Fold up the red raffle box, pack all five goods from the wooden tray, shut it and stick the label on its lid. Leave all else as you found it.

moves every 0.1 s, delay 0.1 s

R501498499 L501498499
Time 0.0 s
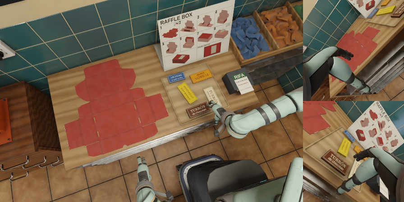C573 R578721302500600500472500596080t513490603i518589604m503589605e654657300 L497706238500600500529500404080t513510603i518411604m503411605e496701154

R502495499e499492496 L502495499e501491497
R502486498501500500500e499477489 L502487498e504475489
R502478497e499468485 L502478497501500501500e505464487
R502475498e499466484 L502475497e503462490
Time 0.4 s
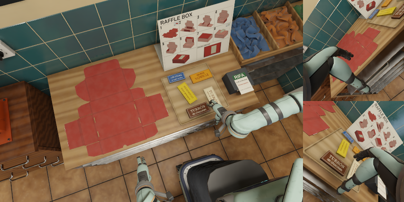C573 R578717302500600501472499596080t513490603i518589604m503589605e654652297 L497703238500600500529500404080t513510603i518411604m503411605e497696152

R501476499e499469486 L502477498e502465494
R501483501e498475489 L501482501e500470496
R501492502499500500500e496482492 L500490503e500477497
R500499502e497491496 L500497502499500500500
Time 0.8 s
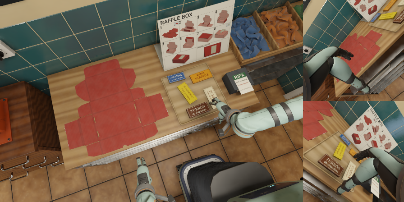C573 R578708301500600500472500596080t513490603i518589604m503589605e654636290 L497694238499600500529501404080t513510603i518411604m503411605e498678148

R501501500
hold
L502497499
hold
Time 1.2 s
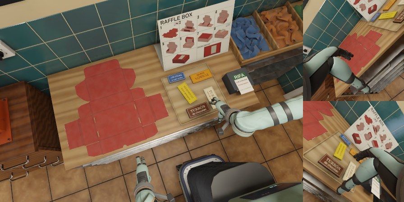C573 R578709302500600500472500596080t513490603i518589604m503589605e653635290 L497694238500600499529500404080t513510603i518411604m503411605e498677148

B500502500
B501507500
B503515501
B505524501
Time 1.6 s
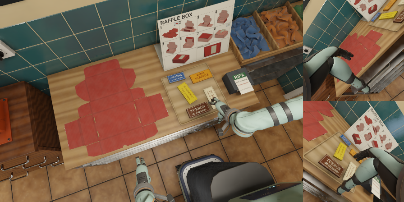C573 R576708301500600500472500596080t513490603i518589604m503589605e650635290 L495693238499600500529500404080t513510603i518411604m503411605e494677147

B506532502
B507539502
B509545502
B510551503
